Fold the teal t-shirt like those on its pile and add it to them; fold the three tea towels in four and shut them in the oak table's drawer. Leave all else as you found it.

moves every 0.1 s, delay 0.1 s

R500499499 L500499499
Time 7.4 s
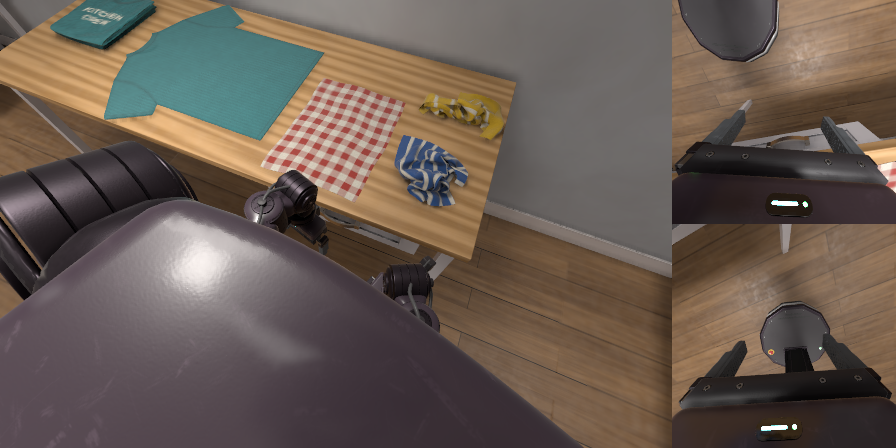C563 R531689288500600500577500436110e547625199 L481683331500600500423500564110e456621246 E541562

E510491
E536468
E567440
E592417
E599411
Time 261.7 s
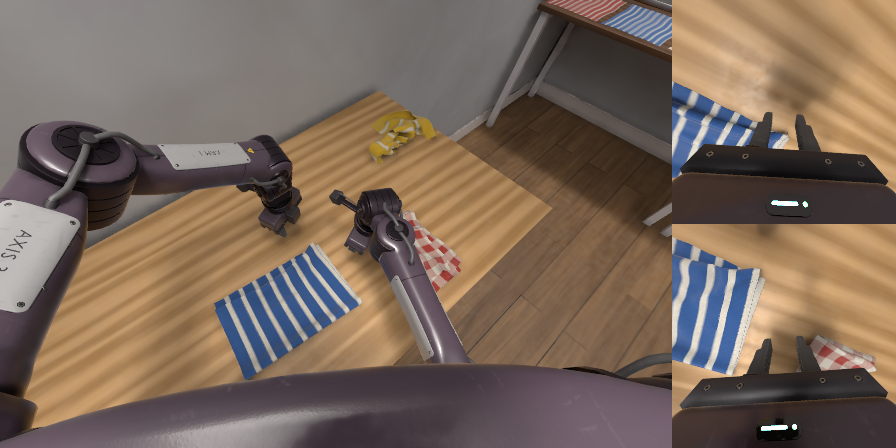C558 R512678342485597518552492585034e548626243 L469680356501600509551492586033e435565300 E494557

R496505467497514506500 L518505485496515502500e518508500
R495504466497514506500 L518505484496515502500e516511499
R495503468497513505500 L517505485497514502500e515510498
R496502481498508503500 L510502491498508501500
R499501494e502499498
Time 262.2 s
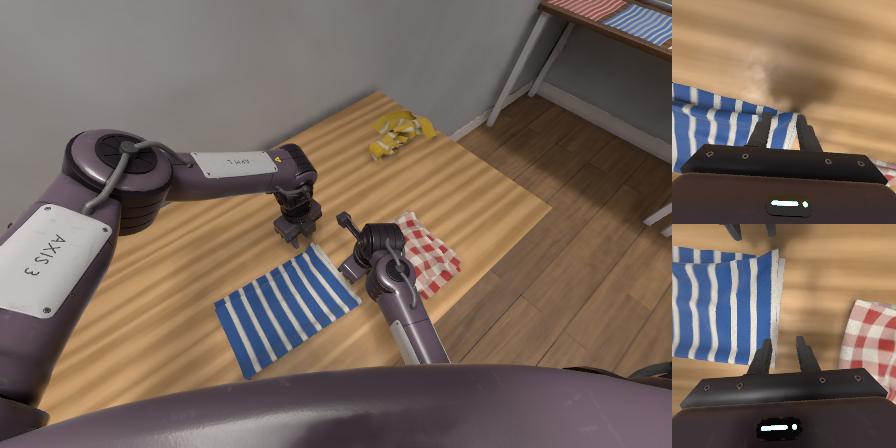C558 R510680326480596517571502570034e547625229 L479683349499600502572499570036e442568300 E494557

Re506501503
R500500500500500500500
R499500491499504502500e504500496 L505500495499504500500
R497501480499508503500 L510502491498508501500
R498502480499508503500 L510502490498508501500e511508498
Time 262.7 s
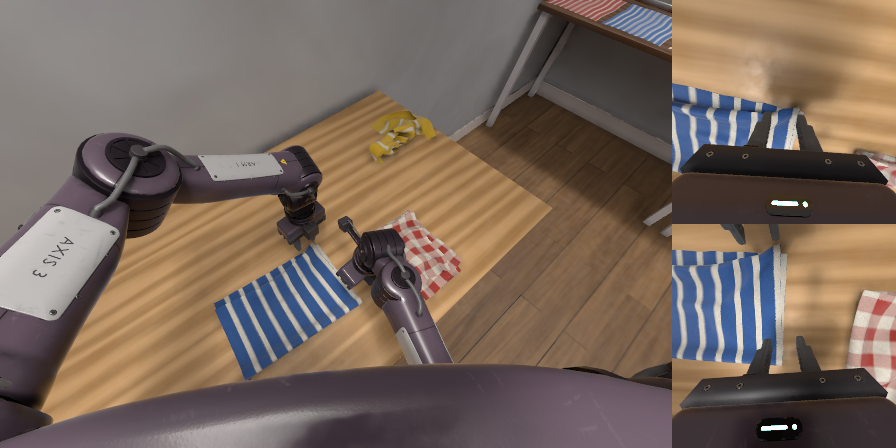C558 R510681322479596517576505565034e551625224 L481684347499600500576501565036e446569300 E494557

R498501486499505503500 L507501492499506500500e505509498
R498500493 L502500497
R499500498500501500500 L500500499500501500500
hold
hold
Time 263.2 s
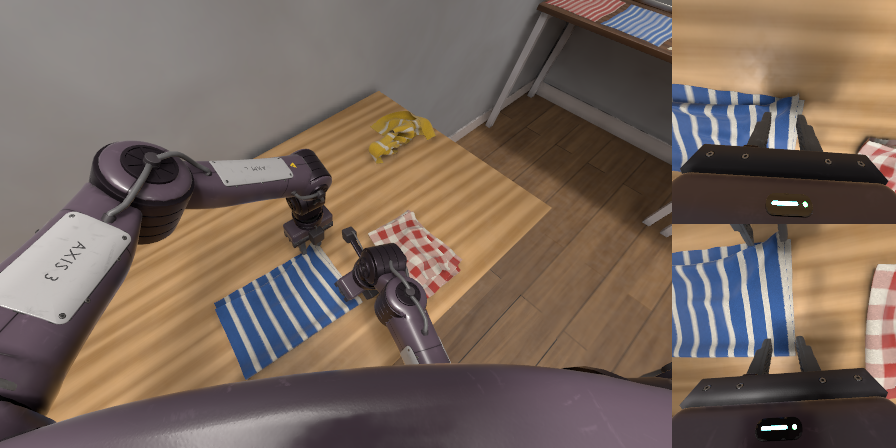C558 R509682317477596518580508560034e550624221 L483685345498600498581503559036e446571300 E494557

hold
hold
hold
L500500500
hold
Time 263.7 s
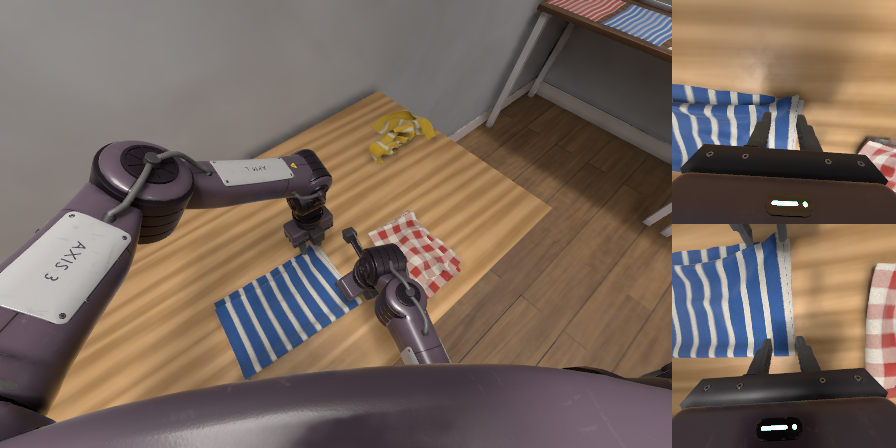C558 R509682317477596518580508560034e550624221 L483685345498600499580503559036e446571300 E494557

L500499499
hold
hold
R500503498 L500502499
R500507498 L501505500500500500504
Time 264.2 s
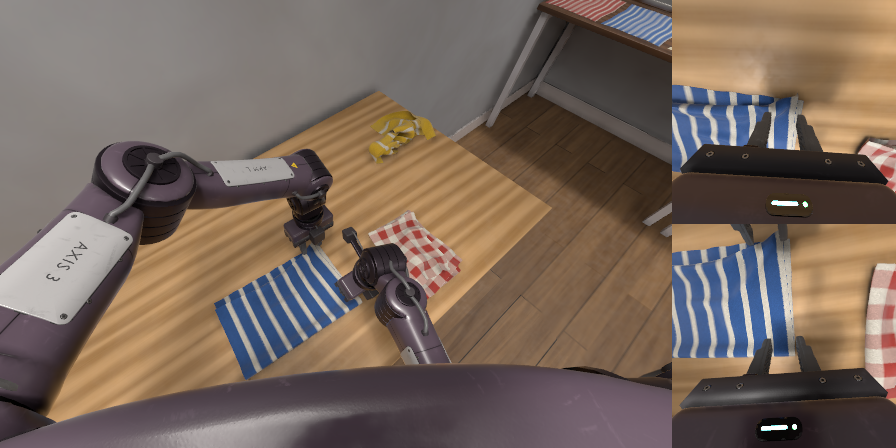C558 R509682317477596518580508560034e550624221 L484685346498600498581503559036e447571300 E494557

R501511497501500499500 L502508500500500501500
R502515497 L503511501500500501507e516518493
R503517496501500499500 L504513501
R502516496501500498500 L503513500499499501508
R502512496 L502509500
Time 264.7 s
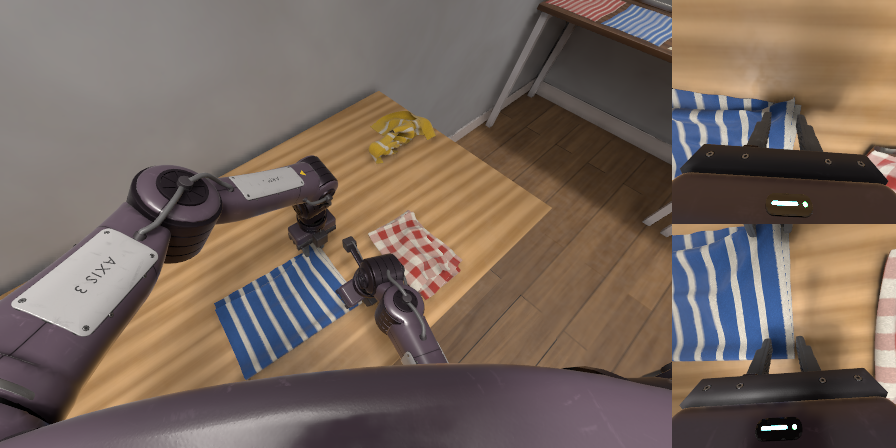C558 R510691316480596519580505560034e553624221 L485692347496600497580505560036e456579296 E494557

R501508498 L502505499
L500502499
R499500499
hold
hold
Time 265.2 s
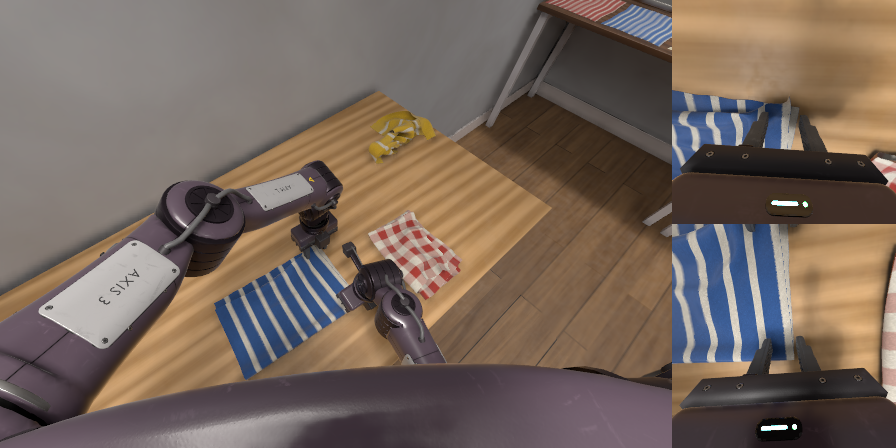C558 R510693315480596519580505560034e553624221 L486694347496600497580505560044e459581295 E494557

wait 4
R499500500 L498499498
hold
hold
hold
R500500499
R500501500501500499500 L499500498500501499500
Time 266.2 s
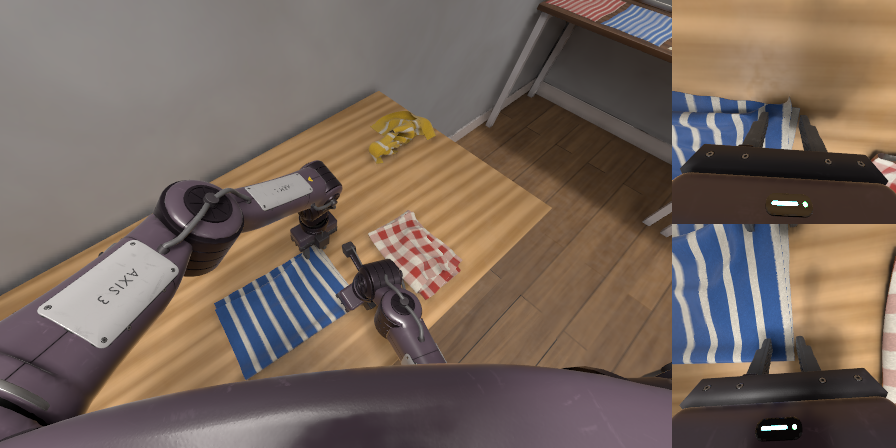C558 R510693316480596519580505560034e553624221 L485694347496600497580505560044e458581295 E494557

R499503500 L499501498
R499503500
R499503500 L500500498
R499503500
R499503499 L499501497
